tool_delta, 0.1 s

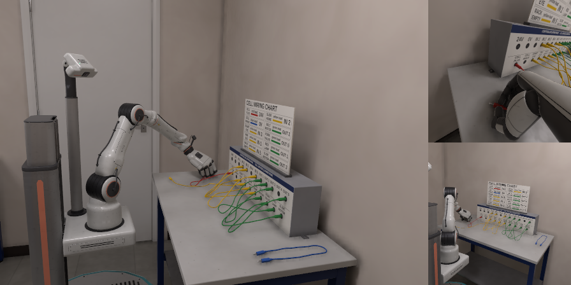R -11 576 1807, 24 91 34, 82 0 -57, 0, tips 25 51 153, 26 78 155, 9 62 102, -14 57 91, -30 56 82. Base. Camera 573, 1 20 98, 100 -4 0

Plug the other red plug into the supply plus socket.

R499500501500500500500t502520490i504482489m500500495r500500496l501501497
